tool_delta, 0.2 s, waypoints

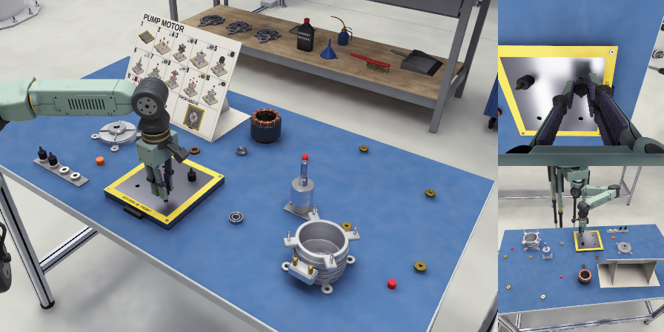R -208 731 873, 0 100 1, -57 1 -82, 20. Base. Camera 796, 0 61 79, 100 0 0

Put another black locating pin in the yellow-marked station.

R499499501500500500492 B500500500
